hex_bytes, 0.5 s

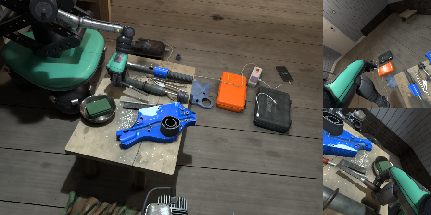R -117 860 928, 0 100 0, -35 0 -94, 17, tips 15 32 124, 23 63 125, 6 63 125, -10 41 57, -21 41 52. L 90 503 1139, 0 100 0, -100 0 8, 96, tips 15 12 123, 21 -106 124, 4 -106 125, -13 -107 122, -28 -104 102. Camera 929, 6 74 67, 100 -8 0

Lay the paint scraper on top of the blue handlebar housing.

82680C7D78038237E4FA98008008008008008008008008008048167F77F88167EB800800800800800800000800800800800800800800800800800800800800800800
